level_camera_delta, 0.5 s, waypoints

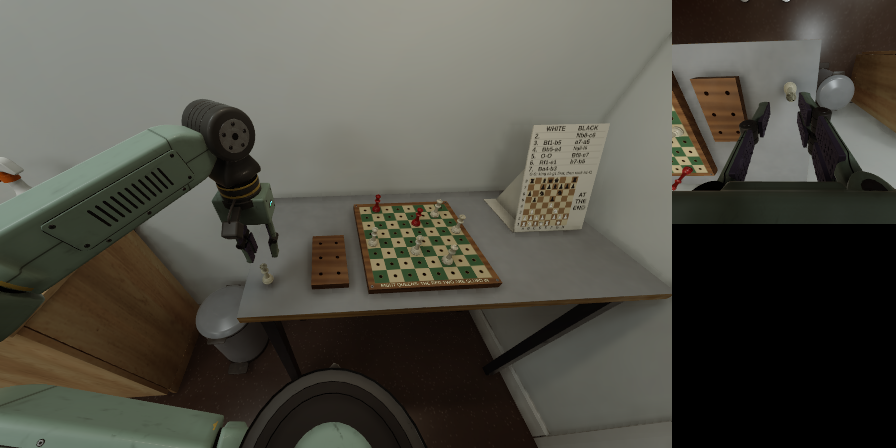R -154 360 307, 1 100 0, -100 1 -2, 36. Base. Camera 487, 0 68 73, 100 0 0

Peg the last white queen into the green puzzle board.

R488518495500500500500 B500500500
